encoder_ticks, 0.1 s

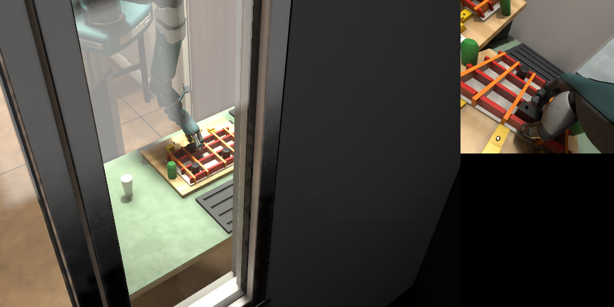R joints 18 68 129 -57 16, 435 -100 49, 11 14 -98, 86 -52 3, 41, tips 15 19 124, 24 75 126, 6 75 125. Torso joints 838. Base. Camera 1104 -1374 1257, -29 69 -66, 92 39 1
2258,2817,3520,1404,2228,41,15,19,124,24,75,126,6,75,125,838,0,0,2048

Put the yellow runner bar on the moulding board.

2258,2811,3524,1405,2228,42,15,19,124,24,75,126,6,75,125,838,0,0,2048
